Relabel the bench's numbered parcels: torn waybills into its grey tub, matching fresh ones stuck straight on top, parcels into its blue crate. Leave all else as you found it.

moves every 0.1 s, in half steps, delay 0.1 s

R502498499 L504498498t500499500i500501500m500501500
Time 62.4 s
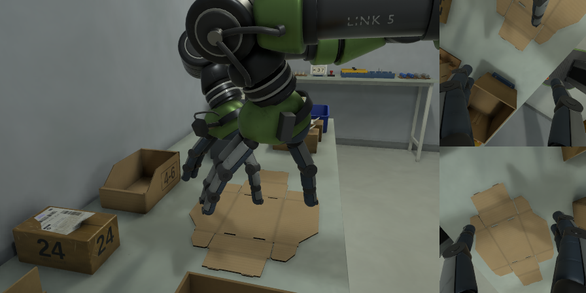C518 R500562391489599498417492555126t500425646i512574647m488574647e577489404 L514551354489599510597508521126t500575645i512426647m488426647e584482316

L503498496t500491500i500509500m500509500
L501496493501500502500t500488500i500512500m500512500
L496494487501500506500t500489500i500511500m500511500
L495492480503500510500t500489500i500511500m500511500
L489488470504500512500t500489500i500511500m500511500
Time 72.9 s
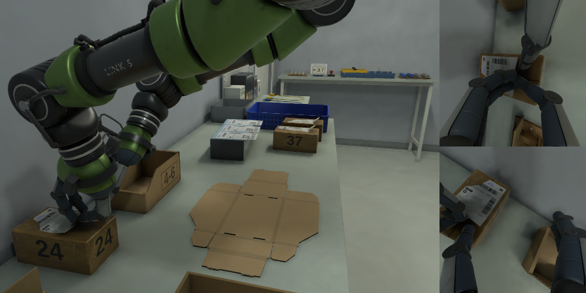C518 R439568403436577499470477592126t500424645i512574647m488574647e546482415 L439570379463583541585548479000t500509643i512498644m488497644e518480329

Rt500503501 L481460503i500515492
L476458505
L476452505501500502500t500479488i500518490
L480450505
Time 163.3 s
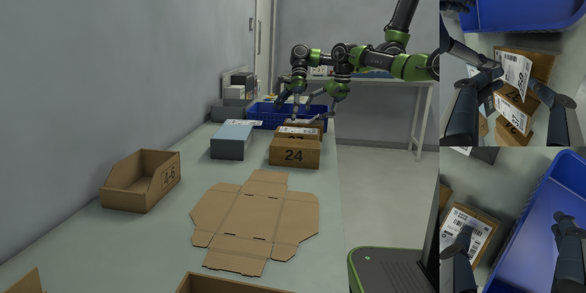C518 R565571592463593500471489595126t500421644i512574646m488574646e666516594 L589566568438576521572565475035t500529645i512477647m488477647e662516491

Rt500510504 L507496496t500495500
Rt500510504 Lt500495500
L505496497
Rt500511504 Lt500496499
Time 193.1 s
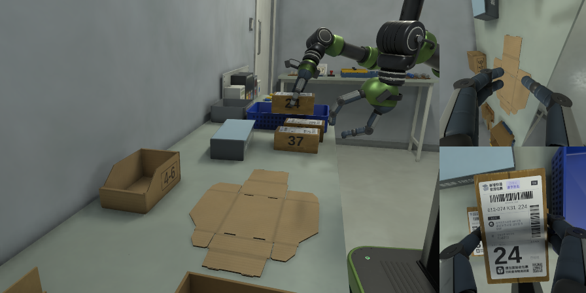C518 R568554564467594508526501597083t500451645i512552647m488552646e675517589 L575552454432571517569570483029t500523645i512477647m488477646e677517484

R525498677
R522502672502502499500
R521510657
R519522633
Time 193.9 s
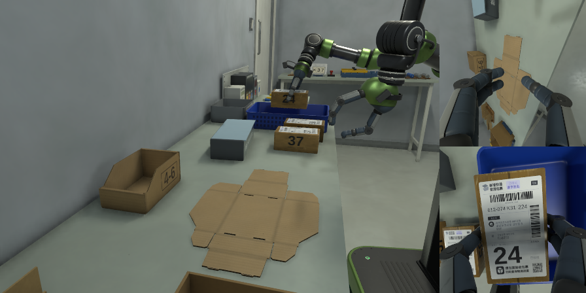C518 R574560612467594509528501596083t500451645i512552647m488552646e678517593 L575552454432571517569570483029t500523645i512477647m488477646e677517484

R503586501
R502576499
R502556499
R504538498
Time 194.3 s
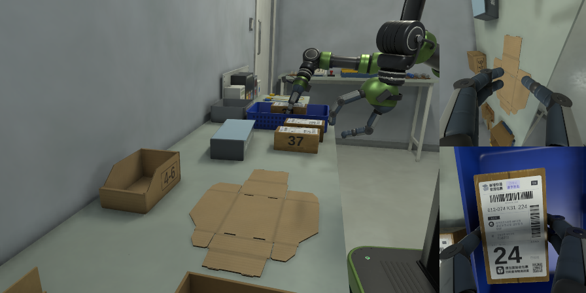C518 R574575613467594510528500596083t500451645i512552647m488552646e678517593 L575552454432571517569570483029t500523645i512477647m488477646e677517484

R502520499
R504512498
hold
hold
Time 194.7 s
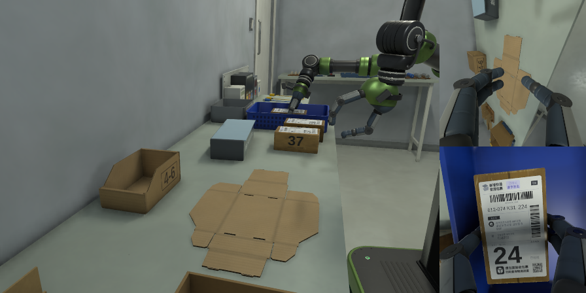C518 R574580612467594510528500596083t500451645i512552647m488552646e678517593 L575552454432571517569570483029t500523645i512477647m488477646e677517484

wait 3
R502498499
hold
hold
Rt500506500i500495500m500495500
R502496499t500499500i500500501m500500501
R502494499t500498500i500501500m500501500
R502490499t500498500i500502500m500502500
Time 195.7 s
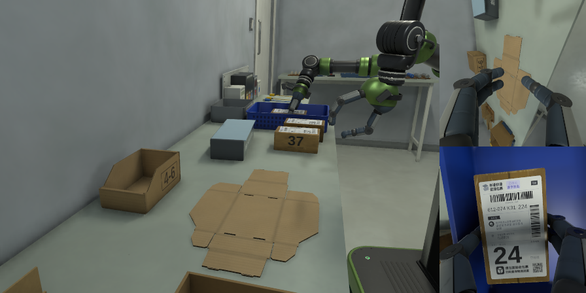C518 R574581612467594510528500596086t500450645i512553647m488553647e678517593 L575552454432571517569570483029t500523645i512477647m488477646e677517484

R502472499t500497500i500503500m500503500
R502450499t500493500i500505500m500505500
R502424499i500503500m500503500
R503412501t500496500i500500499m500500499
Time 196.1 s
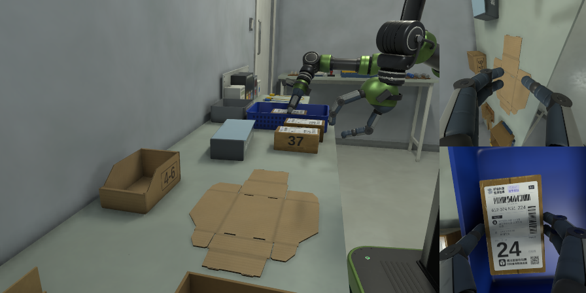C518 R574575612467594510528500596095t500445645i512557647m488557647e678517592 L575552454432571517569570483029t500523645i512477647m488477646e677517484

R501418502t500499500i500499500m500499500
R501438502i500499500
R500464500
R502482499
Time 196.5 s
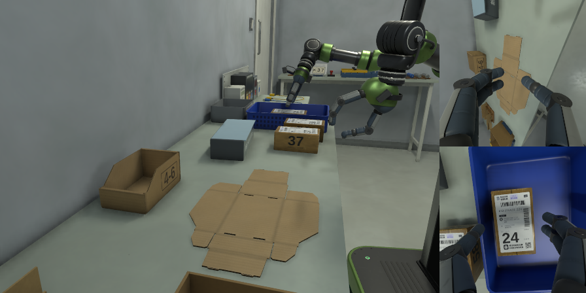C518 R574563612467594510528500596097t500442645i512557647m488557647e678517592 L575552454432571517569570483029t500523645i512477647m488477646e677517484

hold
hold
hold
R505500484t500496500i500504500m500504500
R509500464t500489500i500511500m500511500
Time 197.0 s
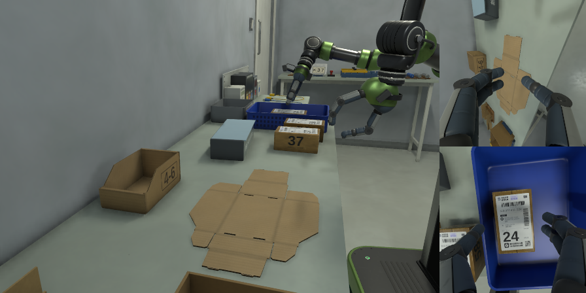C518 R574562612467594510528500596097t500442645i512557647m488557647e678517593 L575552454432571517569570483029t500523645i512477647m488477646e677517484

R515498430498502501500m500510500
R519494399
R524494368500502500500
R527494351500502500500
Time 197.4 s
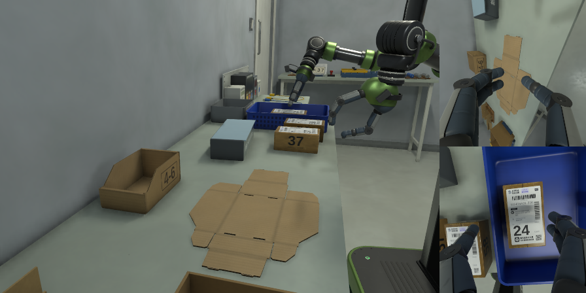C518 R576562603467594510529500596118t500432645i512567647m488567647e682517591 L575552454432571517569570483029t500523645i512477647m488477646e677517484

R528506353
R528516366
R521524398
R515524430498500501500
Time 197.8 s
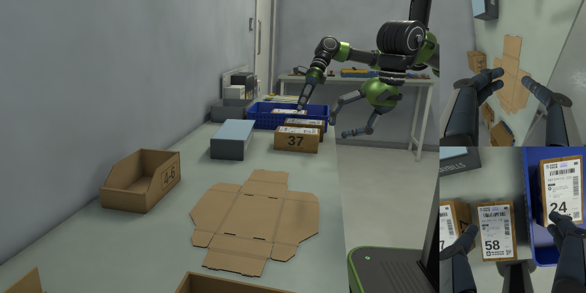C518 R580562578467594511530500595119t500431645i512567647m488567647e690517591 L575552454432571517569570483029t500523645i512477647m488477646e677517484

R509516464
hold
hold
hold
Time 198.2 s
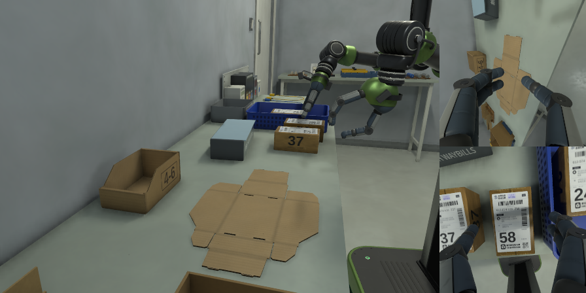C518 R582565569467594510530500595119t500431645i512567647m488567647e691517591 L575552454432571517569570483029t500523645i512477647m488477646e677517484

hold
R492526502t500505500i500496500m500496500
R485554505i500495500m500495500
R485568505t500505500i500495500
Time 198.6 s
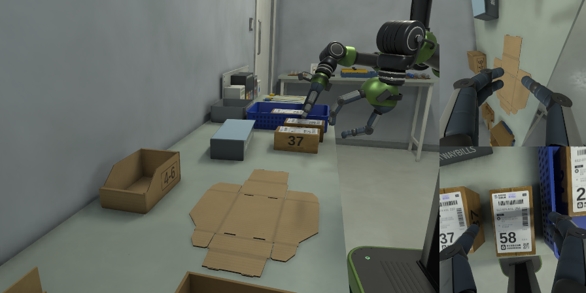C518 R581567569467594510530501595114t500434645i512565647m488565647e691517591 L575552454432571517569570483029t500523645i512477647m488477646e677517484

R489562505t500505500i500495500m500496500
R495554503t500505500i500495500m500496500
R498550501t500505500i500495500m500496500
R501534502t500505500i500495500m500496500
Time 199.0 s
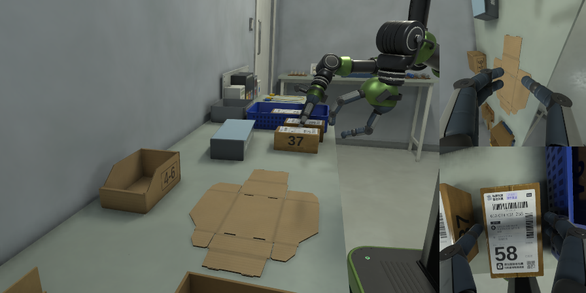C518 R579578570467594510530500595102t500440645i512559647m488560647e688517591 L575552454432571517569570483029t500523645i512477647m488477646e677517484

Rt500505500i500495500m500496500
Rt500505500i500495500m500495500
Rt500505500i500495500m500495500
Rt500505500i500495500m500495500
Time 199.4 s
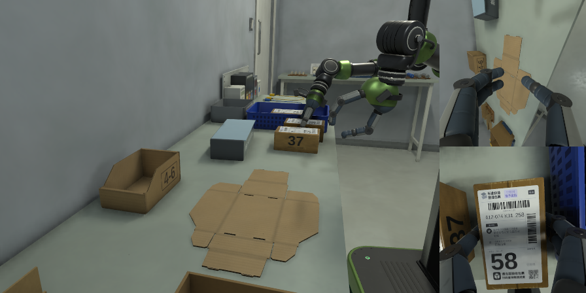C518 R579581570467594510530501595091t500446645i512553647m488555647e688517591 L575552454432571517569570483029t500523645i512477647m488477646e677517484

Rt500501500i500495500m500495500
Ri500500501m500495500
Rt500504500i500498500m500499500
Rt500509500i500495500m500496500
Rt500514500i500491500m500493500
Ri500490500m500491500
Rt500513500i500489500m500490500
R502488499
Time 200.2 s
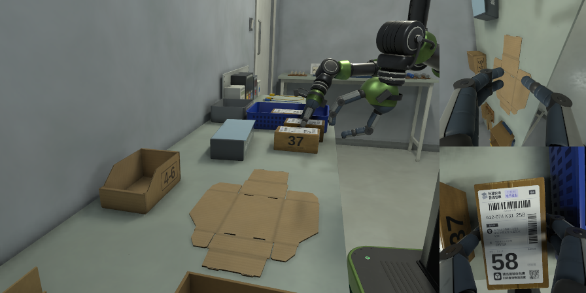C518 R579582570467594510530500595084t500450645i512551647m488551646e688517591 L575552454432571517569570483029t500523645i512477647m488477646e677517484

R502472499i500489500
R502442499
R500416500
R501396502
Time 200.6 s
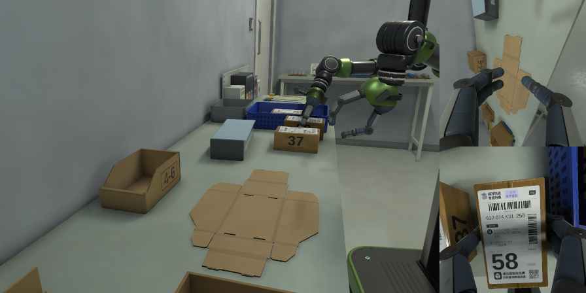C518 R579578570467594510530501595084t500450645i512551646m488551646e688517591 L575552454432571517569570483029t500523645i512477647m488477646e677517484

R503392501
R503404501
R503424501
R503454501
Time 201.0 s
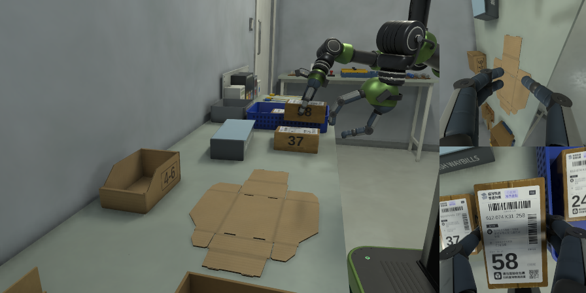C518 R579561570467594510530501595084t500450645i512551646m488551646e688517591 L575552454432571517569570483029t500523645i512477647m488477646e677517484

hold
hold
hold
hold
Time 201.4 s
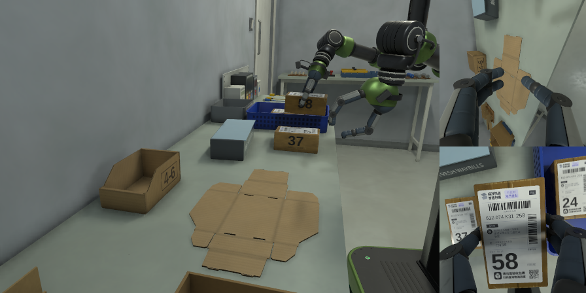C518 R579555570467594510530501595084t500450645i512551646m488551646e687517591 L575552454432571517569570483029t500523645i512477647m488477646e677517484

R497498513
R493498530
R483496560
R475494586
R468492616502500499500
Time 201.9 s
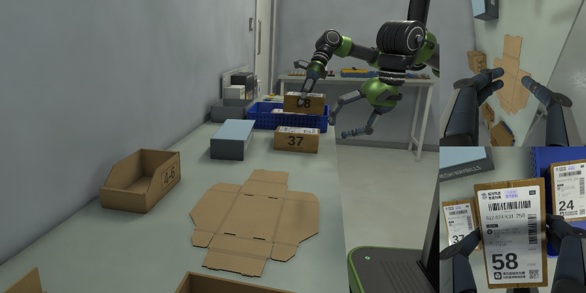C518 R578555574467594510530501595084t500450645i512551646m488551646e686517591 L575552454432571517569570483029t500523645i512477647m488477646e677517484

R463492638
R458490654
R456488660500498500500
R455488663
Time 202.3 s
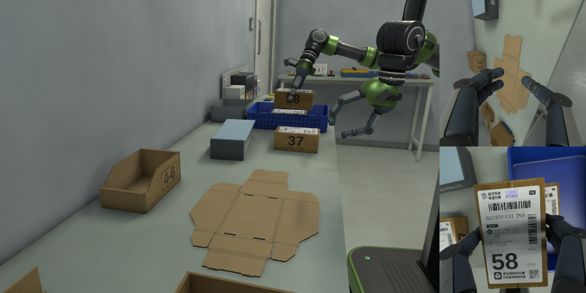C518 R571554596468594510530500595084t500450645i512551646m488551646e678517591 L575552454432571517569570483029t500523645i512477647m488477646e677517484

R455490663
R458494659502500499500
R458500650
R466512630
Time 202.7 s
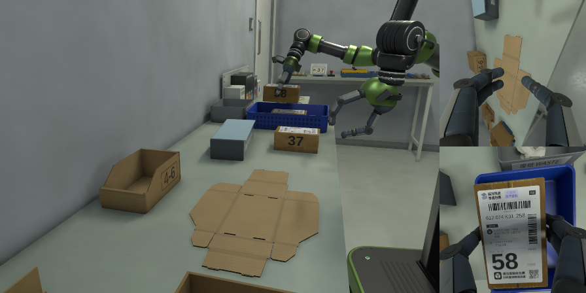C518 R563553623467594509529501596084t500450645i512551646m488551646e664515599 L575552454432571517569570483029t500523645i512477647m488477646e677517484

R473526604
R484548563
R493568530
R501582506
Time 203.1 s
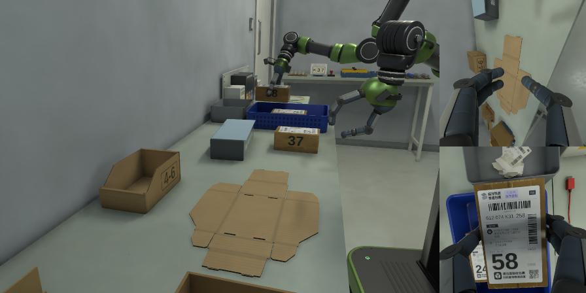C518 R558558643468594509529500596084t500450645i512551646m488551646e654511608 L575552454432571517569570483029t500523645i512477647m488477646e677517484

R502584499
R504578498 L502500499
R504568498
R504552498
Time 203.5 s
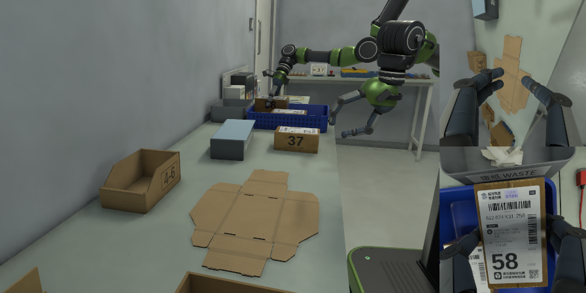C518 R557572644468594510529500596084t500450645i512551646m488551646e653510609 L575552454432571517569570483029t500523645i512477647m488477646e677517484

R502534499
R502518499
R502510499
hold
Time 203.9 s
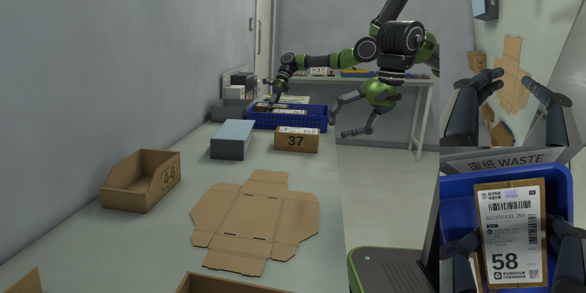C518 R557580644468594510529500596084t500450645i512551646m488551646e653510610 L575552454432571517569570483029t500523645i512477647m488477646e677517484

hold
hold
R502498499500498500500t500509500i500492500m500493500
Rt500503500i500497500m500498500
R501496497501498502500t500499500i500501500m500501500
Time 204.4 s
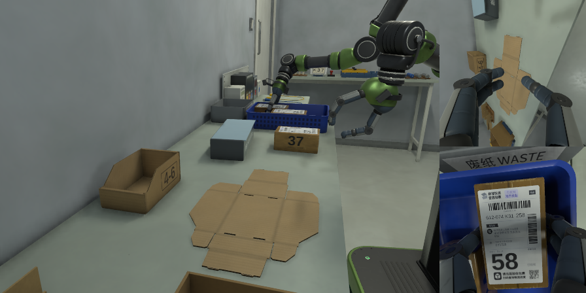C518 R557580644468594510529500596084t500450645i512551646m488551646e652510610 L575552454432571517569570483029t500523645i512477647m488477646e677517484

R501492497t500498500i500502500m500502500
R503472496t500497500i500503500m500503500
R504450498t500496500i500504500m500504500
R504424498t500495500i500504500m500504500
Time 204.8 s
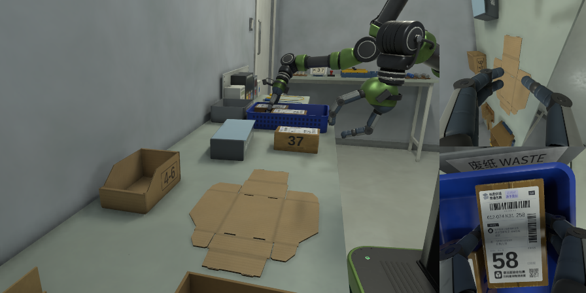C518 R557579643467594510528500596089t500447645i512553646m488553646e653510610 L575552454432571517569570483029t500523645i512477647m488477646e677517484

R502412499i500502500m500502500
R502418499
R502438499
R502464499
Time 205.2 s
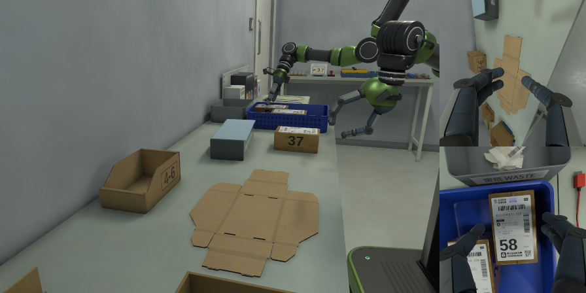C518 R557566643467594510528500596096t500443645i512556646m488556646e654511609 L575552454432571517569570483029t500523645i512477647m488477646e677517484

R502482499
hold
hold
hold
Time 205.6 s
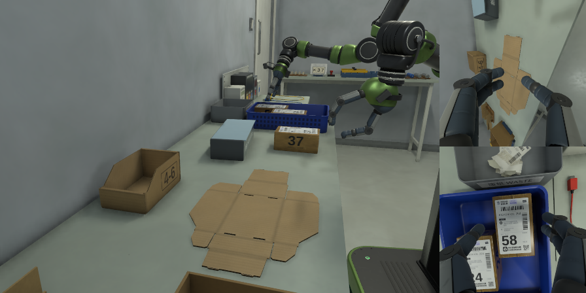C518 R557562643467594510528500596097t500443645i512556646m488556646e654511609 L575552454432571517569570483029t500523645i512477647m488477646e677517484

R505498487t500496500i500504500m500504500
R506500468t500489500i500511500m500511500
R510500439
R515498412
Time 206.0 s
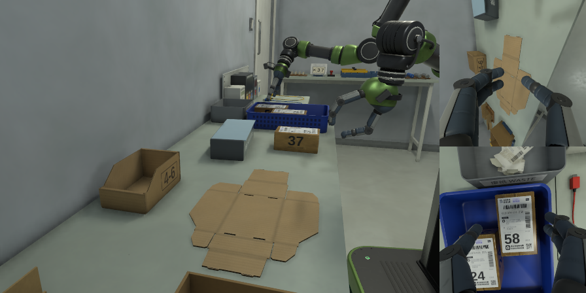C518 R558562640467594510528500596111t500435645i512563647m488563647e655511608 L575552454432571517569570483029t500523645i512477647m488477646e677517484

R519498381
R523496357
R525494343500502500500
R526494336
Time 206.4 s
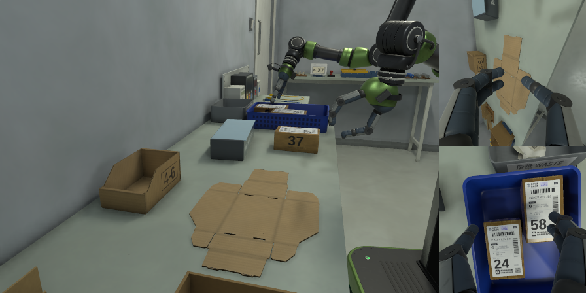C518 R561561621467594510528499596118t500431645i512567647m488567647e662515600 L575552454432571517569570483029t500523645i512477647m488477646e677517484

R526494336
R526494336
R526496336498500501500
R525498334
